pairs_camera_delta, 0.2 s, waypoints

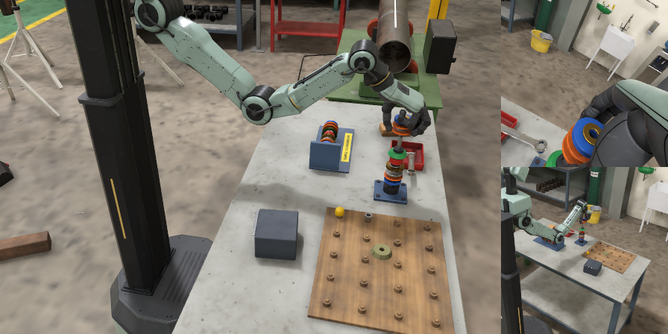R 437 -114 1334, 9 74 66, 96 12 -27, 49, tips 20 20 149, 31 88 150, 8 89 150, -13 51 67. Base. Camera 894, -2 -83 -56

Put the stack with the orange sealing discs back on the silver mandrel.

position x=+1 y=+7 z=+6 grip=-14 thumb thumb_x=+0 thumb_y=+8 thumb_z=-1 index index_x=-1 index_y=-4 index_z=+0 middle middle_x=+0 middle_y=-4 middle_z=-1 ring ring_x=+0 ring_y=+0 ring_z=+0
